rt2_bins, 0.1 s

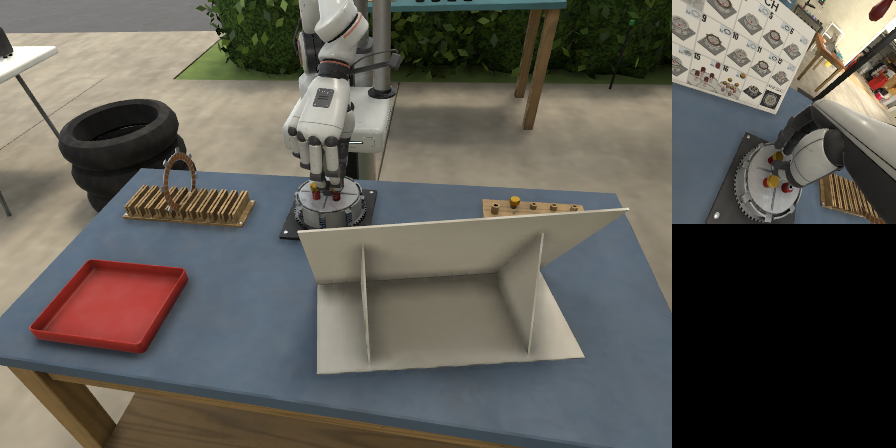R 548 131 118, 0 0 -100, 98 -18 0, 19, tips 22 46 177, 34 87 178, 9 87 178, -14 57 94, -30 55 85. Base. Camera 1304 316 636, -75 -19 -64, -19 98 -7

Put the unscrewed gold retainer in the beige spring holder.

0 128 128 128 127 128 102 219 128 128 128 128 128 128 128 128 128 128 128 128 128 128 128 128 128 128
